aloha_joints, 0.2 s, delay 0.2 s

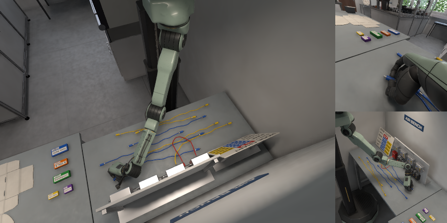R joints 42 37 45 -40 -76 124, 495 -556 859, 26 -31 -91, -86 -51 -7, 0, tips 22 43 127, 27 68 129, 8 53 84, -13 48 75. Torso joints 739. Base. Camera 731 -271 1968, -46 16 -87, 36 93 -1
[0.731, 0.645, 0.792, -0.696, -1.323, 2.162, 0.00, 0.022, 0.043, 0.127, 0.027, 0.068, 0.129, 0.008, 0.053, 0.084, -0.013, 0.048, 0.075, 0.739, 0.000, 0.000, 0.000]

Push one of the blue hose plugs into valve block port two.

[0.733, 0.511, 1.154, -0.627, -1.409, 1.899, 0.00, 0.025, 0.053, 0.122, 0.027, 0.057, 0.124, 0.008, 0.053, 0.079, -0.013, 0.049, 0.071, 0.739, 0.000, 0.000, 0.000]
